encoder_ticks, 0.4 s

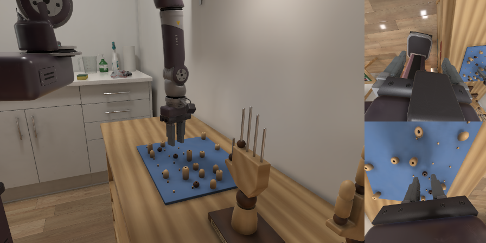R joints 63 48 35 93 -2 5 -100, 210 -486 77, -1 1 -100, -62 79 1, 30. L joints -39 20 26 101 0 32 39, 348 -48 275, 0 0 -100, 0 -100 0, 94. Torso joints 834. Base. Camera -555 -450 394, 95 -7 -31, -8 -100 0
2768,2593,2442,3111,2028,2099,915,30,1600,2280,2349,3192,2048,2417,2496,94,834,0,0,2048

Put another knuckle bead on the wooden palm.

2759,2608,2447,3097,2061,2090,893,30,1600,2281,2349,3192,2048,2418,2495,94,834,0,0,2048
